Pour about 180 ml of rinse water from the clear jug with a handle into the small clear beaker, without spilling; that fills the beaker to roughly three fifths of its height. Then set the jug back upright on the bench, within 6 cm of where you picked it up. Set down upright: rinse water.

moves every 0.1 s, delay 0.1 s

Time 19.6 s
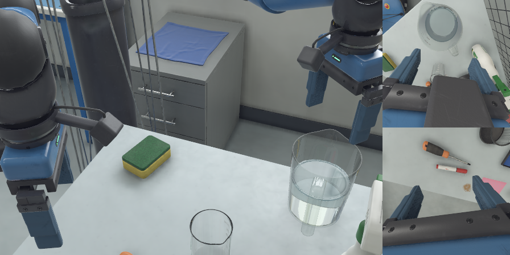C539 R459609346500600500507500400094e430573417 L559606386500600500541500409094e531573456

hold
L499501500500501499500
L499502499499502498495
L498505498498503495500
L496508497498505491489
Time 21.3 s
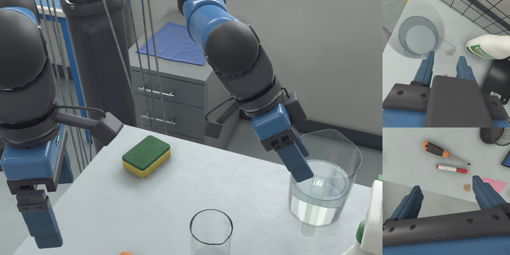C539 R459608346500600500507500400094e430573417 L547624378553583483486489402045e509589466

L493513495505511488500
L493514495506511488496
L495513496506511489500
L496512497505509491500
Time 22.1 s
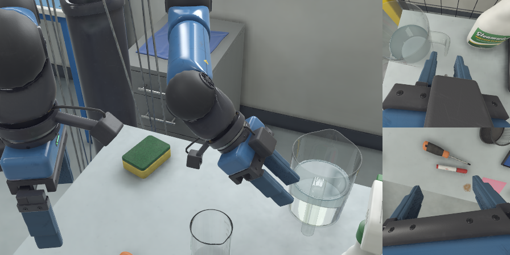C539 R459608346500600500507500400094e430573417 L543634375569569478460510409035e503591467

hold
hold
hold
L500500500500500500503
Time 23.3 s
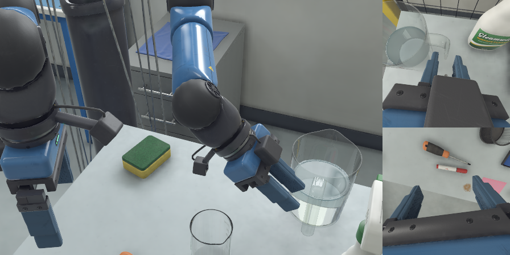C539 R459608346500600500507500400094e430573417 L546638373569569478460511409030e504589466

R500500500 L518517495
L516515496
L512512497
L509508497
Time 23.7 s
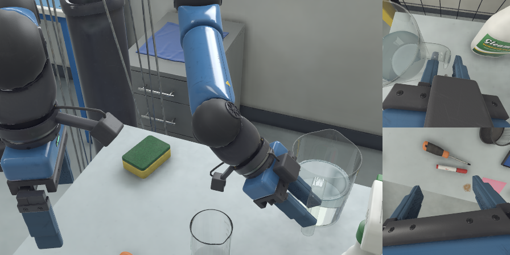C539 R459609346500600500507500400094e430573417 L554645371569569478460511409030e507585462

L505506498
hold
L501500500
hold
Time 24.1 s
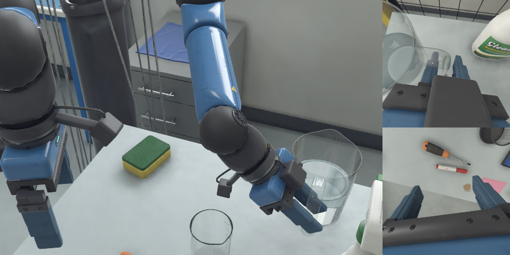C539 R459609346500600500507500400094e430573417 L556647370569569478460511409030e509582459

L500500501500500500470
hold
hold
hold
hold
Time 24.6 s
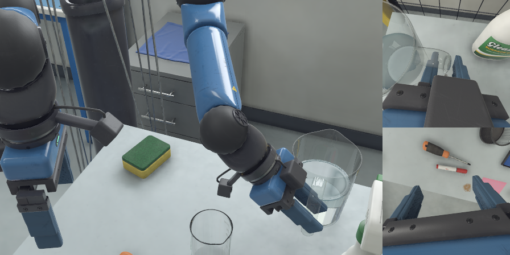C539 R459609346500600500507500400094e430573417 L556647370569569478460511409026e509582459

hold
hold
L500499501500500500500
hold
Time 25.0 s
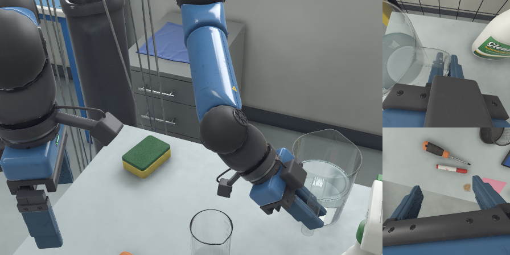C539 R459609346500600500507500400094e430573417 L556647370569569477460510409014e509583460

hold
hold
hold
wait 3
L501496501
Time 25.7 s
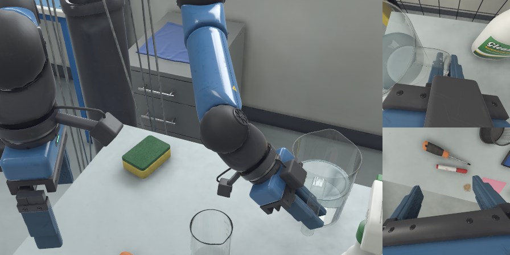C539 R459609346500600500507500400094e430573417 L556647370569569477460510409014e509583460

L501493501
L500488500
L499483501
L499481502
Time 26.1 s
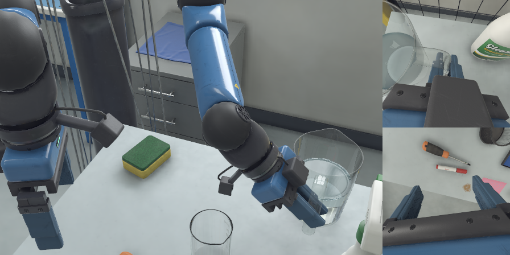C539 R459609346500600500507500400094e430573417 L556645370568569477460509409014e509585462

L498481501
L498485501
L499490501
hold
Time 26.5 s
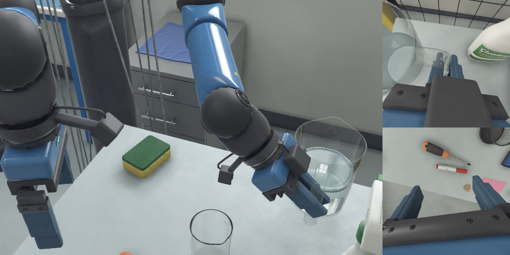C539 R459609346500600500507500400094e430573417 L556639370568569477460509409014e509586463

L500497501503500498500
hold
hold
L499496502503500499500
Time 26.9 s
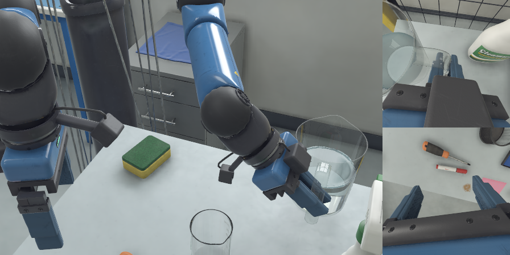C539 R459609346500600500507500400094e430573417 L556639370569569477460510409014e509586462

L499496502
L497496502
L495496503
L490495505502501498500
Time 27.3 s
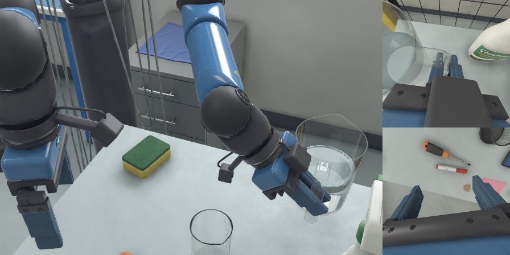C539 R459609346500600500507500400094e430573417 L555638370569569478460510409014e508586463

L484495508502502498500
L477493510502503499500
L472491511502505499500
L468491512501508499500
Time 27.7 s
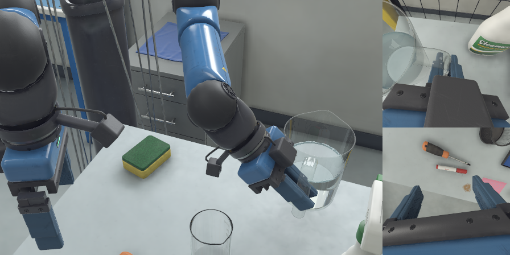C539 R459609346500600500507500400094e430573417 L548637373568569476457511410014e504592469

L465491513501510499500
L464491512500512500500
L466492511499514500500
L468492510499514500500
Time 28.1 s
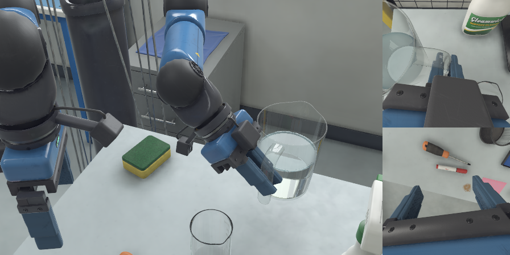C539 R459609346500600500507500400094e430573417 L534634378563570466445509417014e501598478

L469492509499514500500
L471493509499514501500
L472493509499514501500
L473493507499514501500
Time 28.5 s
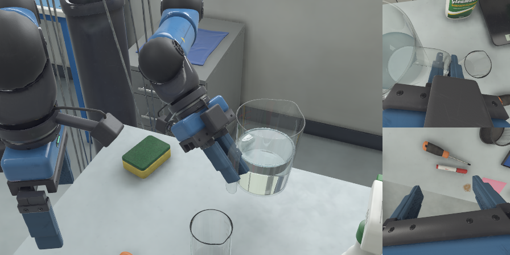C539 R459609346500600500507500400094e430573417 L521632382552570450428504431014e499604490

L473493507499514502500
L474493507499514502500
L475494506499514502500
L475494506499514502500
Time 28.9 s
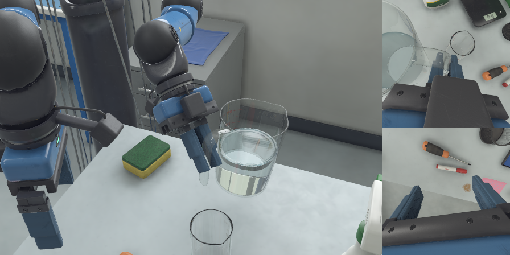C539 R459609346500600500507500400094e430573417 L508629386533570437413496450014e499608500

L476494506499514502500
L476493505499514502500
L476494506500514502500
L477494505499514503500
